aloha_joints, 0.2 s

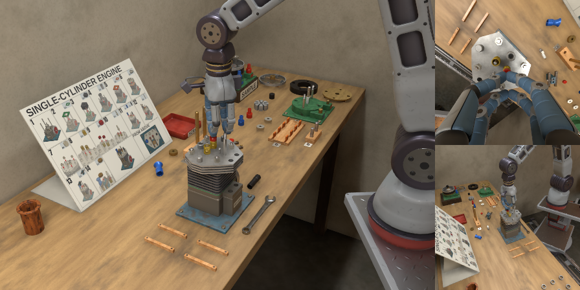R joints 27 15 114 -1 52 52, 695 -211 223, -2 -1 -100, 20 -98 0, 0, tips 19 -7 147, 18 4 147, -18 7 146, -18 -4 147. Torso joints 399. Base. Camera 755 753 761, -5 -85 -52, -100 6 0
[0.469, 0.255, 1.992, -0.019, 0.910, 0.914, 0.00, 0.019, -0.007, 0.147, 0.018, 0.004, 0.147, -0.018, 0.007, 0.146, -0.018, -0.004, 0.147, 0.399, 0.000, 0.000, 0.000]

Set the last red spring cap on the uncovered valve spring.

[0.472, 0.235, 1.968, -0.018, 0.954, 0.918, 0.00, 0.019, -0.015, 0.146, 0.018, 0.013, 0.146, -0.018, 0.014, 0.145, -0.018, -0.013, 0.146, 0.399, 0.000, 0.000, 0.000]
